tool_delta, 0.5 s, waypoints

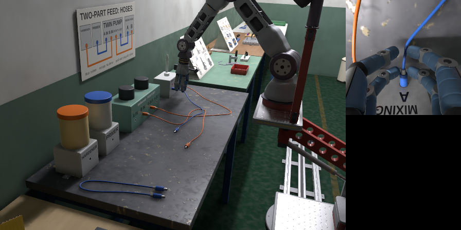R 67 597 1777, -7 100 2, -34 -1 -94, 11, tips 18 -14 146, 18 13 146, -18 13 146, -18 -13 146. Base. Camera 654, 1 39 92, 100 -4 0

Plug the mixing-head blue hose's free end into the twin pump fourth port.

R501500492500501500501t500500500i500501500m500500501r500499501 B500500500
